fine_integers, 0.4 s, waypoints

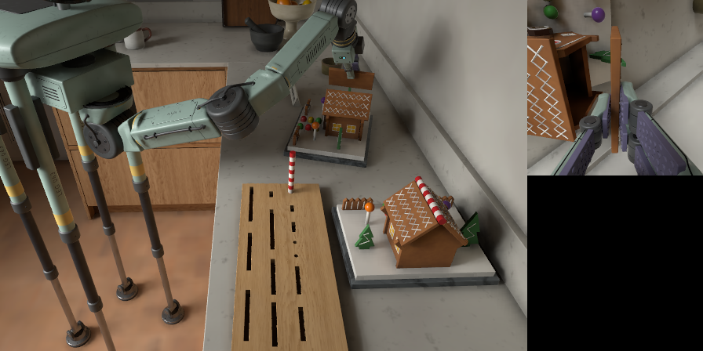R 663 520 208, 1 57 -82, -21 80 56, 8. Base. Camera 1064 -609 682, -43 69 -59, 85 53 0
66320,52004,20809,-3080,29138,9197,789,0,0,0

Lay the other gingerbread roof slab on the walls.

66530,51664,18209,-3495,28981,9426,801,-4,-6,-1
